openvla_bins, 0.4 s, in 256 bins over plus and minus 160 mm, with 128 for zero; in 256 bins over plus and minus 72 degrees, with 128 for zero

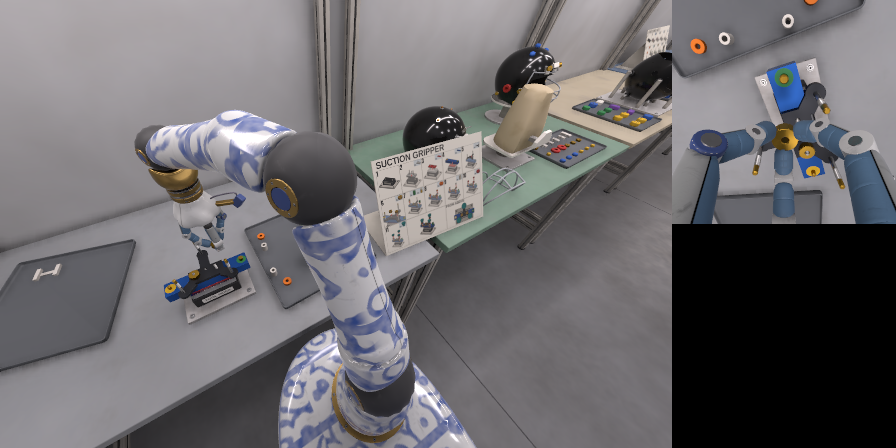R -296 42 609, 0 68 73, -30 70 -65, 18, tips 0 -17 146, 15 9 146, -15 8 146. Base. Head -30 47. Camera 658, 0 -68 -73

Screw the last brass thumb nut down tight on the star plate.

117 159 138 128 121 121 6 128 128 128 128 128 128 128 128 128 128 128 128 128 128
